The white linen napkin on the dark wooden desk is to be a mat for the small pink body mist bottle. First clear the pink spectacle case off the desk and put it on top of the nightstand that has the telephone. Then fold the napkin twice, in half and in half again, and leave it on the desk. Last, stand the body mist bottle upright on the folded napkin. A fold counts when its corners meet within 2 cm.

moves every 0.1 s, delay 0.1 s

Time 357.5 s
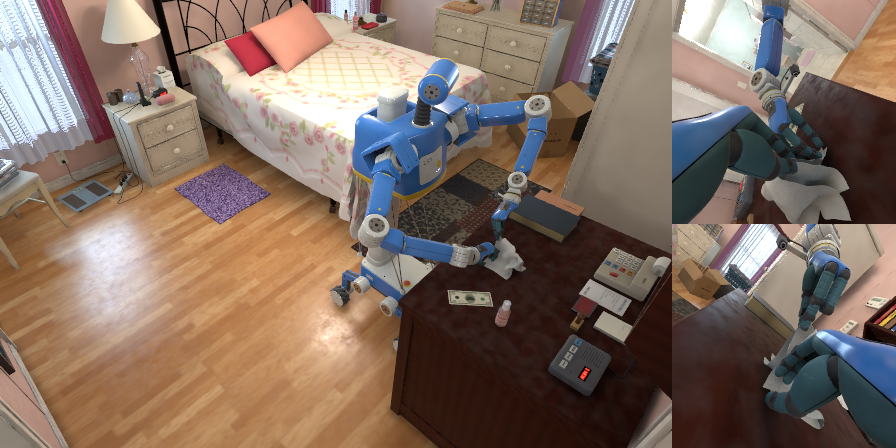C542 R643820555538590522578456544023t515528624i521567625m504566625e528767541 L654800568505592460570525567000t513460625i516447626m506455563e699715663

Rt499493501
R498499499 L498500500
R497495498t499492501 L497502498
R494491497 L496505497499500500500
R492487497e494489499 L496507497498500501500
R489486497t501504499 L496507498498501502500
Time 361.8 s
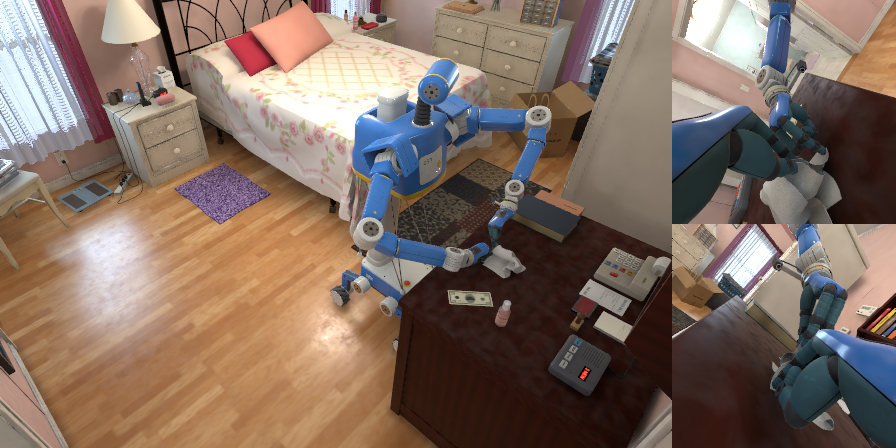C542 R641823558545586526574448542000t521544581i517548624m506543574e524773544 L650807565502590457570530565000t513460625i517448626m506455562e701726661

hold
Ri500499500
hold
Ri500498500
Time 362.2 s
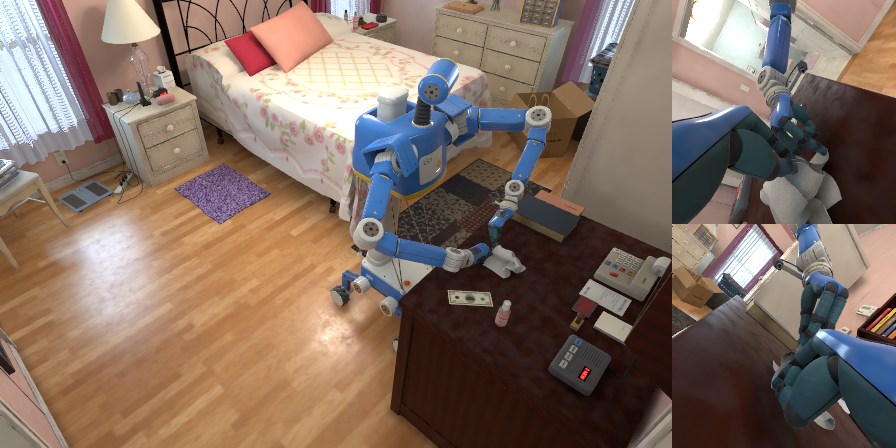C542 R641823558545586526574448542000t521544581i517548624m506543574e524773544 L650807565502590457570530565000t513460625i517448626m506455562e701726661

R500499502i500499500
R500500502i500498499 L500499502500501501500
Ri500499500 L502497505499501502500
L506494509497501503500
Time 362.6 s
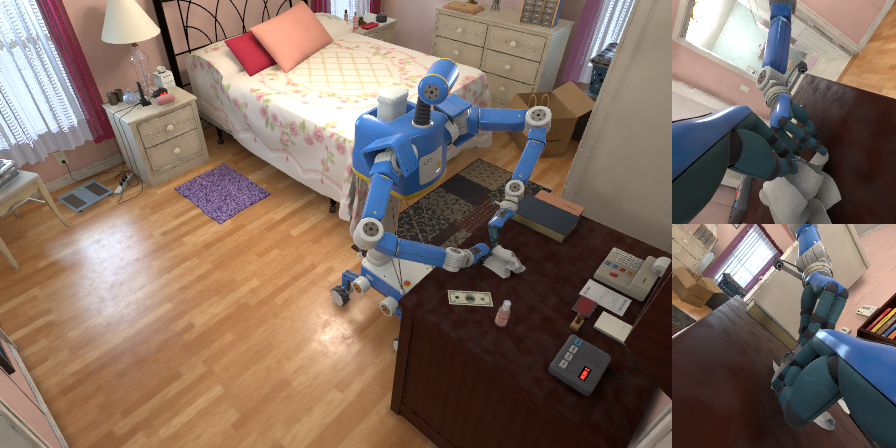C542 R641823558545586525574448542000t521544581i517547624m506543574e524773544 L650807565500590457570530565000t513460625i517448626m506455562e701726661

L507492512496502503500
Ri500498499 L508493513496502503500
L507495510497502503500
L505497507497501503500
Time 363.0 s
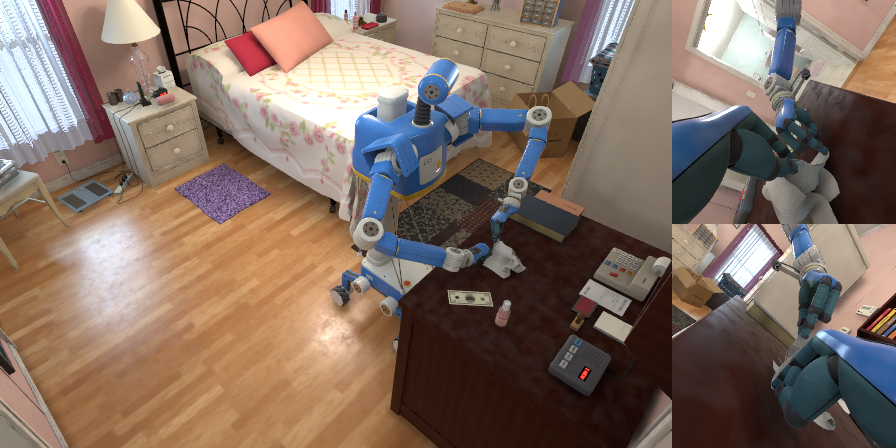C542 R641823558545586525574448542000t521544581i517547624m506543574e524773544 L653804568496588453570536562000t513460625i517448626m506455562e705730669

R500500501i500498499 L503498505498501502500
L502498505498501502500
Ri500499500 L502498505498501502500
L503499506498501502500
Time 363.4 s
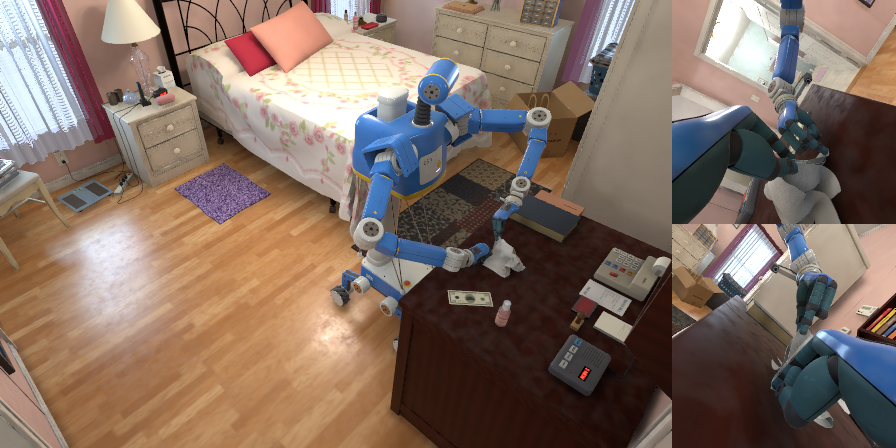C542 R641823558545585525574448542000t521544581i517547624m506543574e524773544 L654804571492586450570540559000t513460625i517448626m506455562e707734674

L503499506498501502500
Ri500500499 L503499505498501502500
L503499505498501502500
Ri500501500 L503499505498501502500
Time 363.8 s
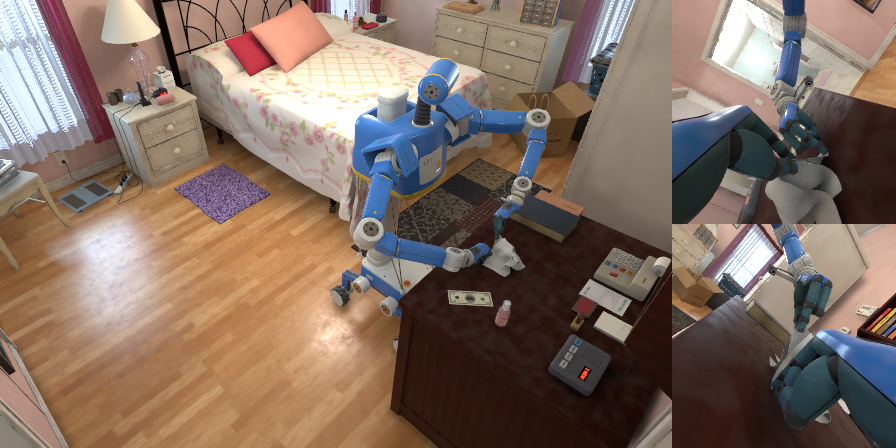C542 R641823558545586525574448542000t521544581i517546624m506543574e524773544 L655804572489585448569544557000t513460625i517448626m506455562e708738678

L503499505498501502500
Ri500502500 L502499504498501502500
L501499503
Ri500501500 L501498502
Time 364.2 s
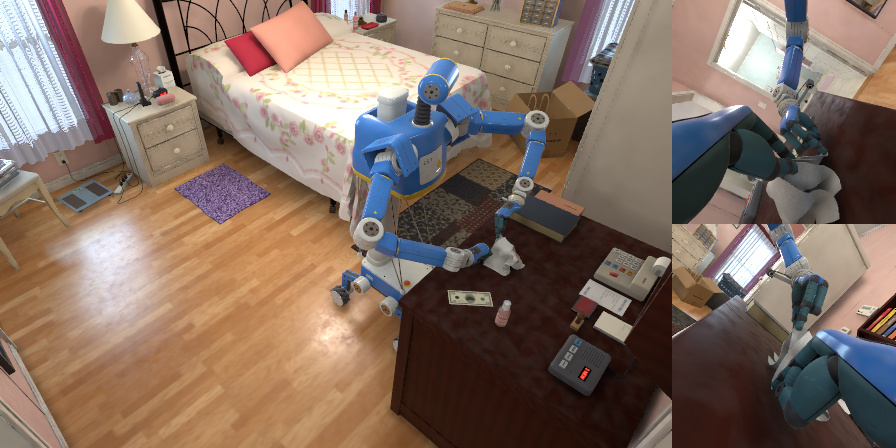C542 R641823558545586525574448542000t521543581i518546624m506543574e524773544 L656804574486583446569547555000t513460625i517448626m506455562e708741681

hold
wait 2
Ri499502500 L501499502
L502499503499500501500
L503498504
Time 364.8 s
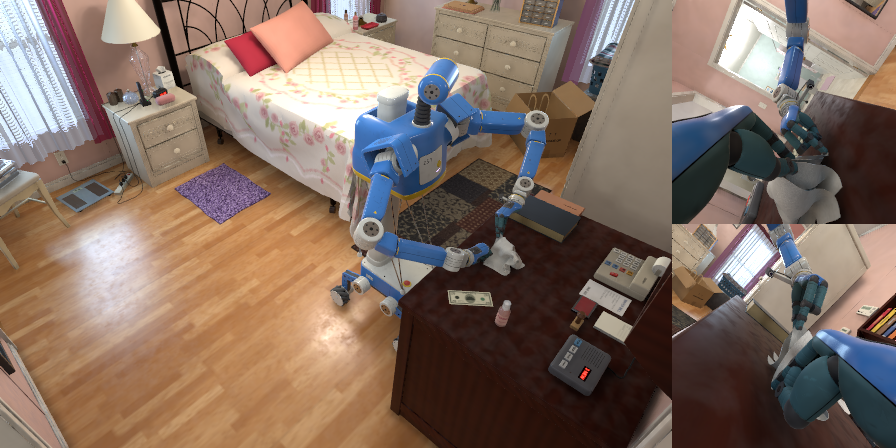C542 R641823558545586525574448542000t521543581i518546624m506543574e524773544 L657804574486583446569547555000t513460625i517448626m506455562e708742682

L503498505498501501500
Ri499502501 L503498505498501501500
L503499504499501502500
Ri499504501 L503498503499500502500
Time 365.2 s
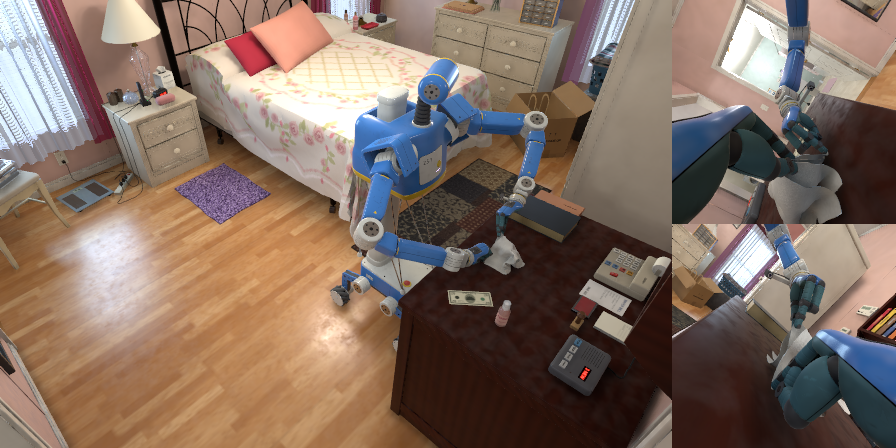C542 R641823558545586525574448542000t521543581i517546624m506543574e524773544 L658804576484582444569550553000t513460625i517448626m506455562e709744685

Ri499504501 L503498504499500501500
hold
Ri499505501
hold
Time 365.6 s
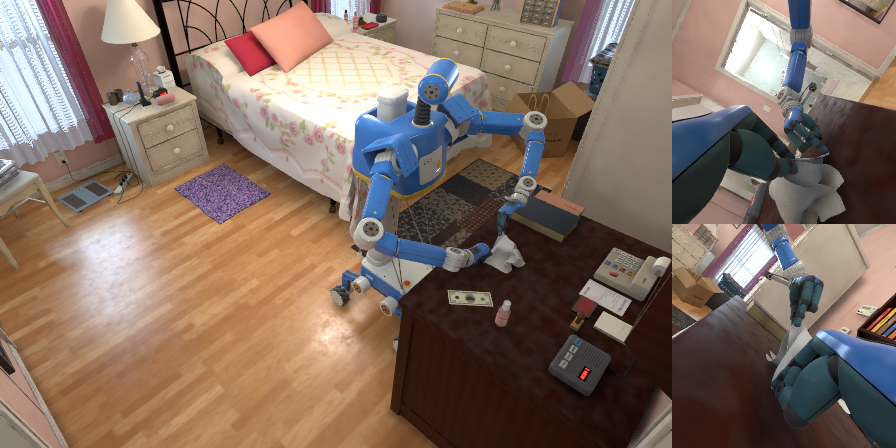C542 R641823558545586526574448542000t521544581i517547624m506543574e524773544 L659803577483581444568551553000t513460625i517448626m506455562e709745687

hold
Ri499506502 L500499501
R500499501
R499495500i499504501e500495498
R498489499e498491497
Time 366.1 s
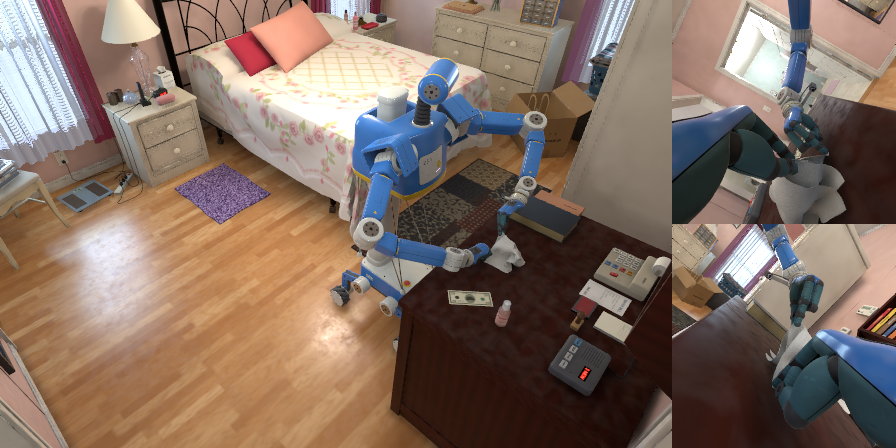C542 R641823558545586525574448542000t521544581i517551626m506543574e524773544 L659803577483581444568551553000t513461625i517448626m506455562e709745687

R498482497i500498499e498489497
R500478495i500497499e499490497
R505469489i501496499e504485494
R512463485500500501500i501496499e512480490
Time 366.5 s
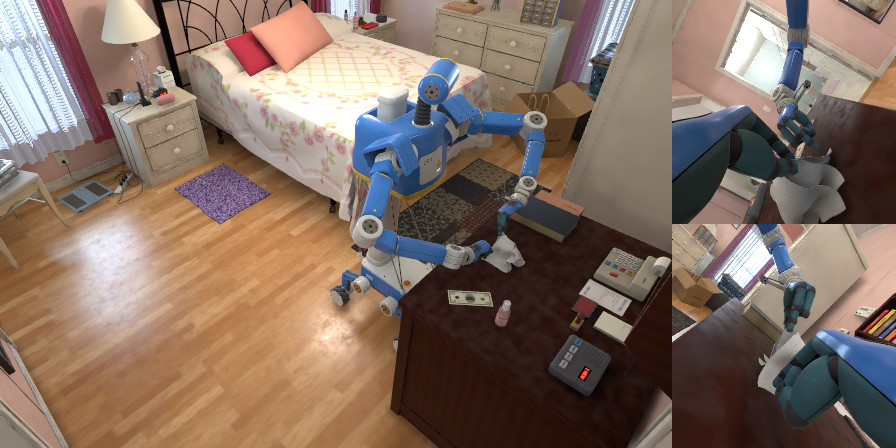C542 R640817557545586525574448542000t521544581i517550625m506543574e523769543 L659803577483581444568551553000t513461625i517448626m506455562e709745687

R523466486500500507500i500498500
R532473490500501514500
R539478494499501519500
R542480495499501520500
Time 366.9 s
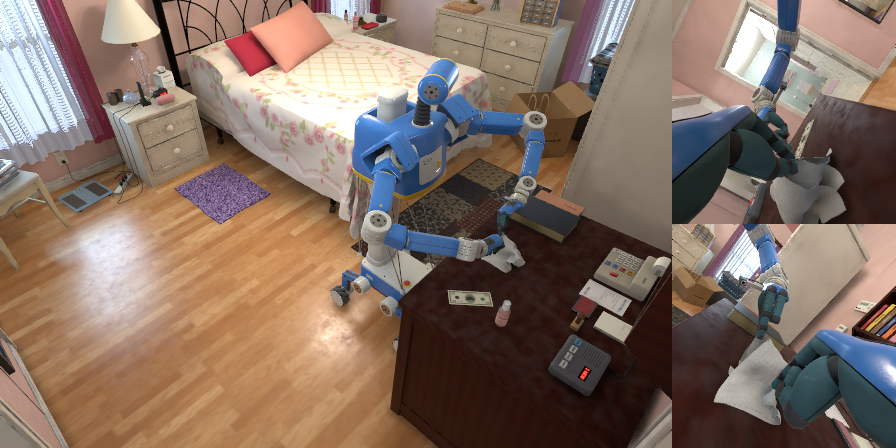C542 R648805551537589526579455542000t521544581i517547624m506543574e533759538 L659803577483581444568551553000t513461625i517448626m506455562e709745687

R542482496499501519500
R538483496499501517500e559477500
R529486497499501513500e547483503
R519490499499500508500e532488504
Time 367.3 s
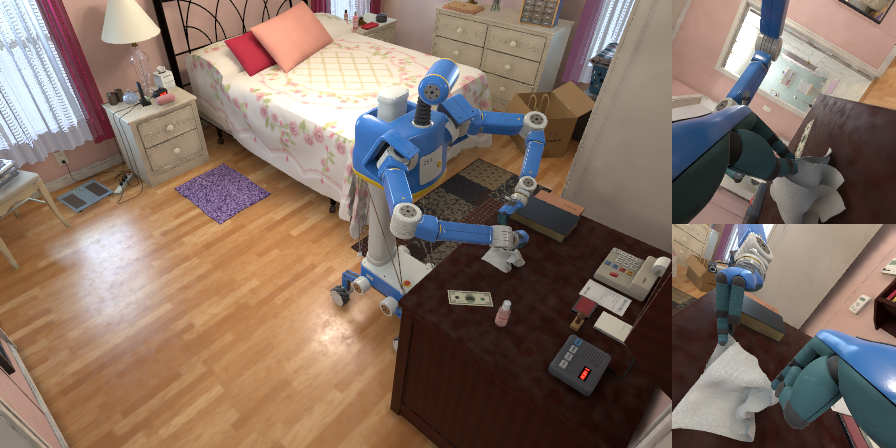C542 R664798549512596525588479541000t521544581i517546624m506543574e557749535 L659803577483581444568551553000t513461625i517448626m506455562e709745687

R509495500500500504500
hold
hold
hold
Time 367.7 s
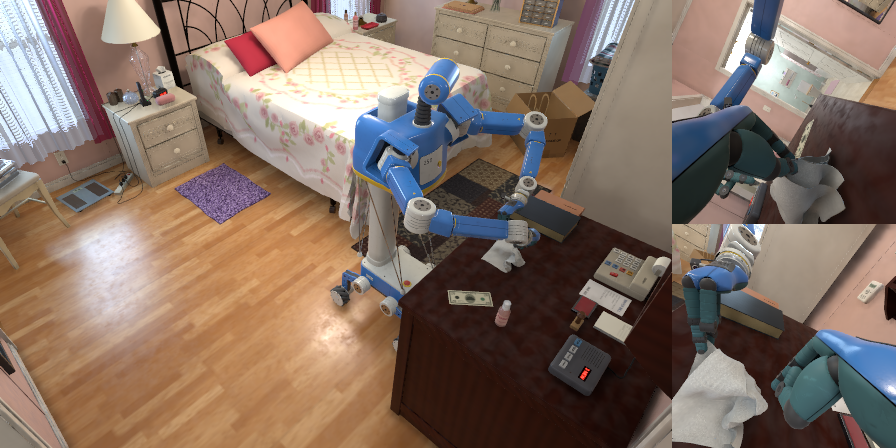C542 R669796548504597524590486541000t521544581i517546624m506543574e566745536 L659803577483581444568551553000t513461625i517448626m506455562e709745687

hold
hold
R499499500
R498499500
hold
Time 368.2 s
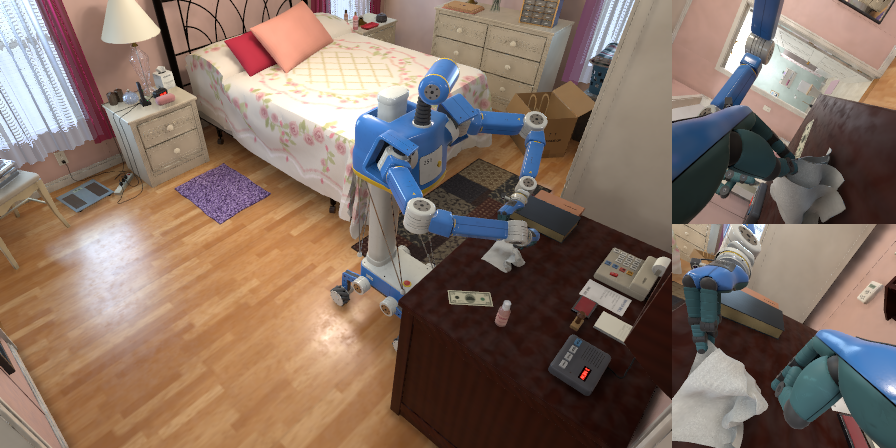C542 R669796548504597524590486541000t521544581i517546624m506543574e566745536 L659803577483581444568551553000t513461625i517448626m506455562e709745687

hold
hold
Rt500501502i499505502m500500501
Rt499500514i498519504m499501511
Rt497484536i499537504m499510531
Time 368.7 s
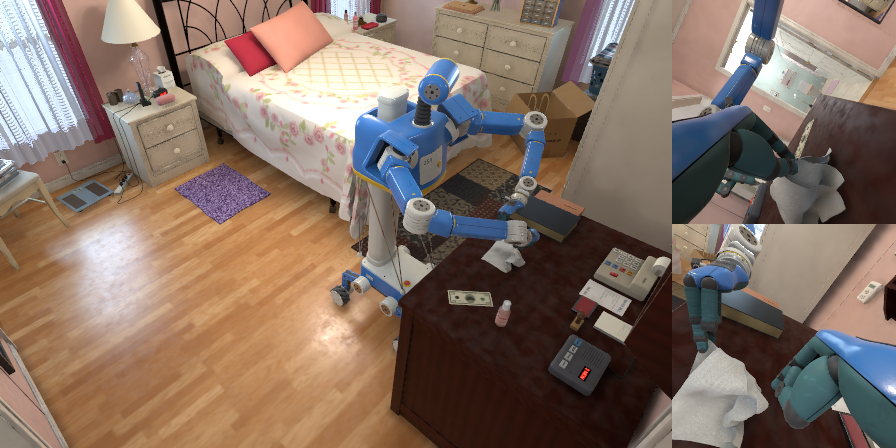C542 R669796548504597524590486541000t521544582i517549625m506543575e566745536 L659803577483581444568551553000t513461625i517448626m506455562e709745687

Rt495455541i502545501m498539546
Rt495446527i502539497m499560538
Rt497461508i502525495m499552518
Rt499481498i503512497m500525503
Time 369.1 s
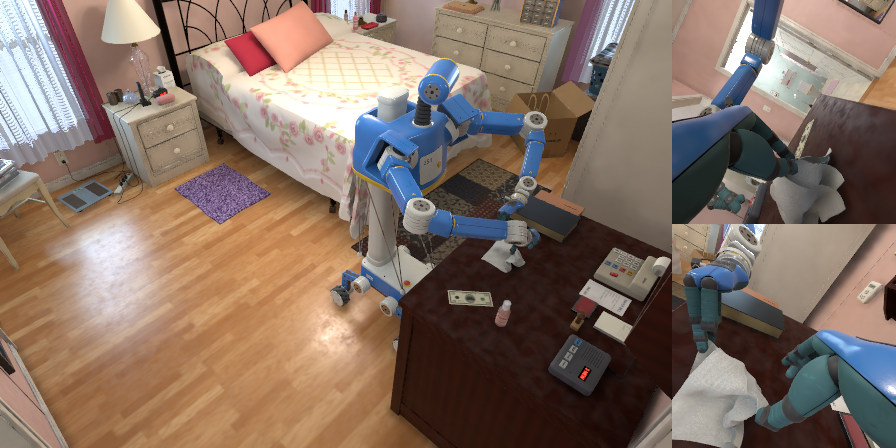C542 R669796548504597524590486541079t516499625i518598626m504588625e566745536 L659803577483581444568551553000t513461625i517448626m506455562e709745687

Rt500493498m500510499
hold
hold
Ri501501500
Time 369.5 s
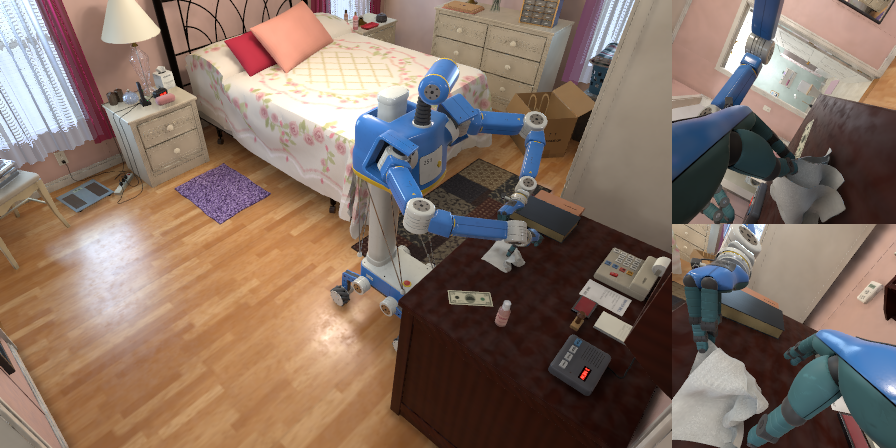C542 R669796548504597524590486541096t515488623i521605624m504606625e566745536 L659803577483581444568551553000t513461625i517448626m506455562e709745687

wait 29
R500504501500501500500t500508501i500494501m500495500
R500509501t500517501i500485501m500487500
R500513502500502501500t500516501i500485501m500487500
R499513502t500514500i500488500m500488500
